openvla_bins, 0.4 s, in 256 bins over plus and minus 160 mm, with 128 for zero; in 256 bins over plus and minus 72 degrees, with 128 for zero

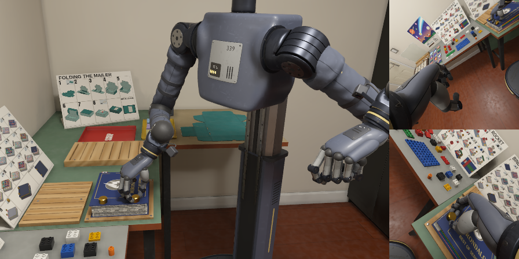R -187 211 1032, -2 94 34, -85 16 -50, 16, tips 11 32 123, 24 63 125, 5 62 124, -10 43 56, -22 42 51. L 282 111 656, -2 94 35, 98 -5 20, 22, tips 16 -21 107, 17 -73 108, 6 -44 74, -10 -40 66, -21 -39 60. Base. Camera 631, 2 -94 -35

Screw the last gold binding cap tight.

129 127 128 128 124 126 51 120 106 135 129 139 131 128 138 131 128 128 128 128 128 128 128 128 128 128 128 128 58 128 128 128 128 128 128 128 128 128 128 128 128 128 128 128 128 128 128
